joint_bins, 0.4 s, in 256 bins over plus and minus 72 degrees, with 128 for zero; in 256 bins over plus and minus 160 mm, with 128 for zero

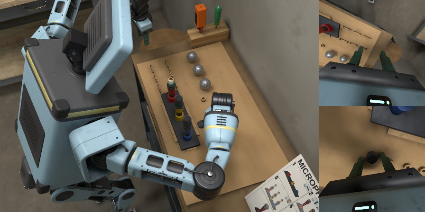R joints 109 52 -88 105 85 -88 38, 499 -269 36, -1 -1 -100, -26 97 -1, 49. L joints 149 46 -105 118 -67 88 -113, 421 198 209, 0 0 -100, 1 100 0, 50. Torso joints 406. Base. Camera 23 -818 1291, 22 52 -83, 88 -48 -6

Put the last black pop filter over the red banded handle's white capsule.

128 128 128 128 128 128 128 21 128 128 128 128 128 128 128 116 128 128 128 128
